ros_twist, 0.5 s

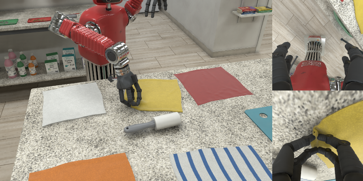R 624 -536 898, 29 2 -96, -9 100 -1, 1, tips 18 -11 144, 18 6 142, -18 5 142, -18 -5 142. L 467 -57 1153, 0 0 -100, 0 -100 0, 126, tips 18 74 147, 18 -74 147, -18 -74 147, -18 74 147. Camera 1117 -1266 1549, -46 70 -55, 84 54 -2

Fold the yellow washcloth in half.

right_twist: {linear: {x: -0.002, y: 0.010, z: 0.001}, angular: {x: 0.00, y: 0.00, z: 0.00}}
right_gripper: {position: 0.000}
right_thumb: {thumb_x: 0.000, thumb_y: 0.002, thumb_z: -0.002}
right_index: {index_x: 0.000, index_y: -0.002, index_z: -0.003}
right_middle: {middle_x: 0.000, middle_y: -0.002, middle_z: -0.002}
right_ring: {ring_x: 0.000, ring_y: 0.002, ring_z: -0.002}
left_twist: {linear: {x: 0.000, y: 0.000, z: 0.000}, angular: {x: 0.00, y: 0.00, z: 0.00}}
left_gripper: {position: 0.126}
left_thumb: {thumb_x: 0.000, thumb_y: 0.000, thumb_z: 0.000}
left_index: {index_x: 0.000, index_y: 0.000, index_z: 0.000}
left_middle: {middle_x: 0.000, middle_y: 0.000, middle_z: 0.000}
left_ring: {ring_x: 0.000, ring_y: 0.000, ring_z: 0.000}
